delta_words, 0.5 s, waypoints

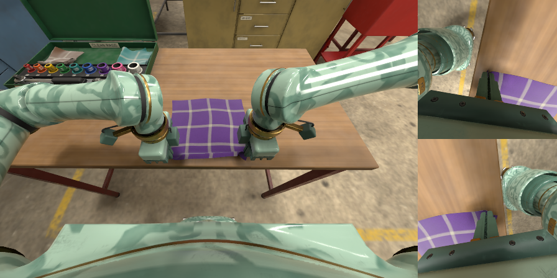R 113 364 166, 0 100 0, 3 0 -100, 2. L -115 366 160, 0 100 0, -3 0 100, 2. Base. Head 0 60. Camera 383, 0 87 50, 100 0 0

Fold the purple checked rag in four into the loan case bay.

R left 1 up 40 away 26 tipright 1 open 3 L left 2 up 41 away 24 tipnear 1 open 2 B500500500
